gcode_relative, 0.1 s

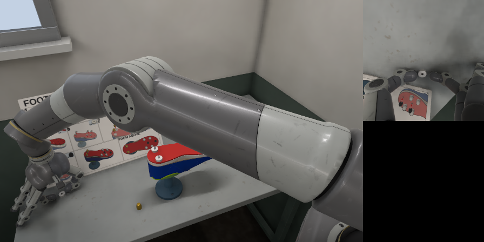R 806 104 7, 7 -2 -100, 23 97 0, 27, tips 0 -26 158, 30 123 158, 0 23 160, -30 123 159. Base. Camera 190 271 656, 48 -65 -59, -81 -59 -2

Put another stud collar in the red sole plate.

G91 G1 X0.5 Y0.0 Z-0.5 A0.0 B0.0 C0.0 S26.9
